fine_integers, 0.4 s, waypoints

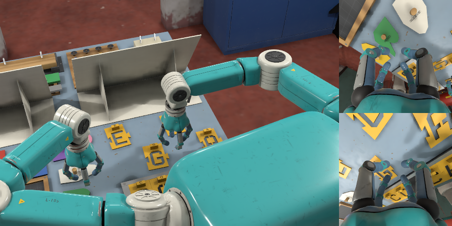R 418 39 61, 0 1 -100, -100 10 0, 37, tips 0 -25 123, 25 0 123, 0 25 123, -25 0 123. L 376 336 101, 1 -1 -100, 99 -13 1, 37, tips 0 25 123, 25 0 123, 0 -25 123, -25 0 123. Camera -413 436 1072, 65 -30 -70, -42 -91 -1
41753,3889,6122,-21058,23251,155,3669,0,-2505,12294,2525,0,12331,0,2504,12338,-2498,0,12334,37580,33587,10139,23501,20616,81,3719,0,2546,12349,2536,0,12305,0,-2514,12290,-2511,0,12301

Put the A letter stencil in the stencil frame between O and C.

45153,-299,6091,-21079,23246,24,3628,0,-2509,12276,2474,0,12347,0,2492,12343,-2486,0,12339,37579,33586,10142,23503,20618,84,3725,0,2555,12348,2573,0,12310,0,-2525,12285,-2501,0,12306
